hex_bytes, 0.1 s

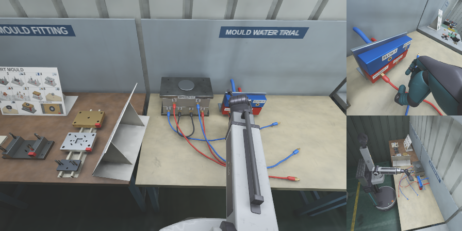R 352 697 629, -17 93 32, 96 8 26, 14, tips 17 24 104, 17 72 105, 7 36 87, -9 32 78, -18 32 70. Base. Camera 823, 0 75 66, 100 0 0

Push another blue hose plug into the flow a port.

77192C8058567F36FAD91800800800800800800800800800800800800800800800800800800
